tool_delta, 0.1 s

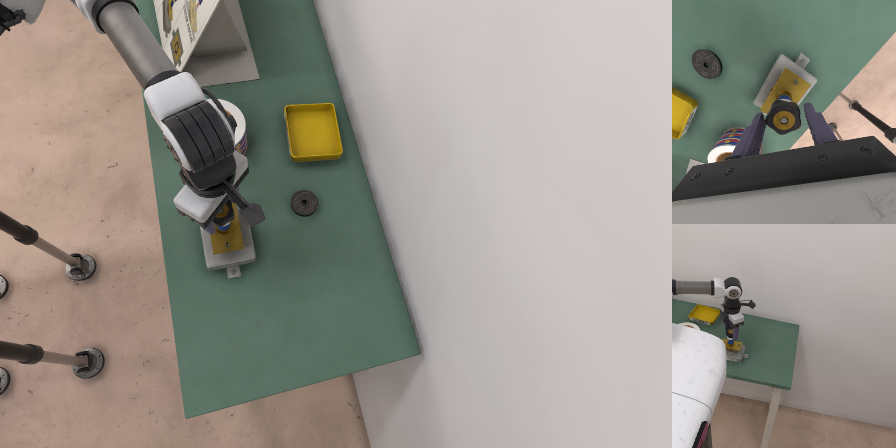R -93 670 269, 0 100 -1, -50 0 -87, 55. Camera 805, 14 92 35, 99 -15 0

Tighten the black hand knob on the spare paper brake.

R500500500500500443500
